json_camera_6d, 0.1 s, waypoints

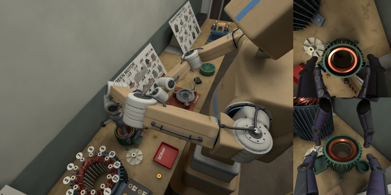R -89 159 903, -67 72 18, -51 -62 59, 126, tips 0 -74 146, 0 74 146. L -125 174 887, 9 65 75, -51 -62 59, 126, tips 0 75 146, 0 -74 147. Base. Camera 862, -9 -65 -76
{"right": {"position": [-0.089, 0.159, 0.903], "rotation": [-0.539, -0.304, -0.785, -0.514, -0.620, 0.593], "gripper": 0.126, "thumb": [0.000, -0.074, 0.146], "index": [0.000, 0.074, 0.146]}, "left": {"position": [-0.125, 0.174, 0.887], "rotation": [-0.856, 0.437, -0.278, -0.510, -0.621, 0.595], "gripper": 0.126, "thumb": [0.000, 0.075, 0.146], "index": [0.000, -0.074, 0.147]}, "base": [0.000, 0.000, 0.000]}

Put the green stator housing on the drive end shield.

{"right": {"position": [-0.096, 0.169, 0.909], "rotation": [-0.535, -0.304, -0.788, -0.519, -0.618, 0.590], "gripper": 0.126, "thumb": [0.000, -0.074, 0.146], "index": [0.000, 0.074, 0.146]}, "left": {"position": [-0.124, 0.180, 0.894], "rotation": [-0.851, 0.441, -0.284, -0.517, -0.618, 0.591], "gripper": 0.126, "thumb": [0.000, 0.075, 0.146], "index": [0.000, -0.074, 0.147]}, "base": [0.000, 0.000, 0.000]}
